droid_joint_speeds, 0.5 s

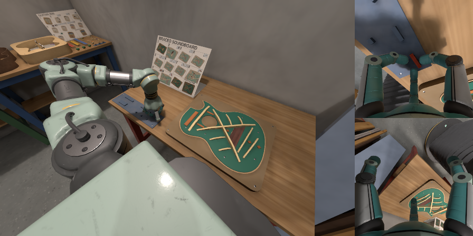R joints 122 66 -99 131 -107 119 95, 332 -299 219, 0 0 -100, -35 94 0, 142, tips 0 -82 147, 71 41 147, -71 41 147. L joints 88 91 -104 124 -126 92 14, 305 457 13, 0 0 -100, 99 14 0, 27, tips 0 21 132, 19 -11 132, -19 -11 132. Torso joints 359. Base. Head 45 50. Camera 78 55 529, 45 46 -77, 71 -71 0

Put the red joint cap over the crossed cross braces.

[0.00, 0.00, 0.00, 0.00, 0.00, 0.00, 0.00, 0.00, 0.000, 0.000, 0.000, 0.000, 0.000, 0.000, 0.000, 0.000, 0.000, 0.00, 0.00, 0.00, 0.00, 0.00, 0.00, 0.00, 0.85, 0.000, -0.010, 0.001, -0.008, 0.004, 0.000, 0.006, 0.004, 0.000, 0.000, 0.000, 0.000, 0.000, 0.00, 0.00]
